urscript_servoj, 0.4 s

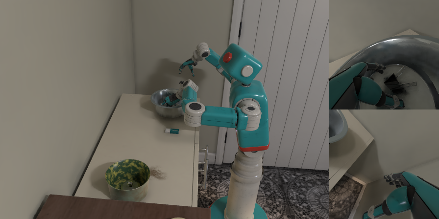R joints 74 77 -23 118 71 -106 47, 339 -291 108, 0 0 -100, 94 -34 0, 63, tips 10 -8 81, 14 69 82, 3 70 83, -8 70 80, -19 69 68. L joints 102 8 -85 97 48 -87 120, 414 -84 29, 17 -42 -89, -93 -38 0, 59, tips 10 3 82, 16 -67 83, 4 -65 83, -6 -26 43, -14 -25 39. Torso joints 176. Camera 295 1243 812, 9 -85 -52, -99 -11 1
servoj([1.2850, 1.3365, -0.4023, 2.0671, 1.2464, -1.8486, 0.8243]) # right
rq_move(0) # right
set_thumb([0.010, -0.008, 0.081]) # right
set_index([0.014, 0.069, 0.082]) # right
set_middle([0.003, 0.070, 0.083]) # right
set_ring([-0.008, 0.070, 0.080]) # right
set_little([-0.019, 0.069, 0.068]) # right
servoj([1.7830, 0.1406, -1.4877, 1.7006, 0.8359, -1.5141, 2.0982]) # left
rq_move(17) # left
set_thumb([0.010, 0.003, 0.082]) # left
set_index([0.016, -0.067, 0.083]) # left
set_middle([0.004, -0.065, 0.083]) # left
set_ring([-0.006, -0.026, 0.043]) # left
set_little([-0.014, -0.025, 0.039]) # left
set_torso([0.176])

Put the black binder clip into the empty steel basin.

servoj([1.2606, 1.3488, -0.4041, 2.0749, 1.2455, -1.8250, 0.8308]) # right
servoj([1.9001, 0.1764, -1.4082, 1.7551, 0.9278, -1.5944, 2.0618]) # left
rq_move(0) # left
set_thumb([0.010, 0.008, 0.081]) # left
set_index([0.016, -0.070, 0.083]) # left
set_middle([0.004, -0.070, 0.083]) # left
set_ring([-0.006, -0.026, 0.044]) # left
set_little([-0.014, -0.025, 0.040]) # left
set_torso([0.180])
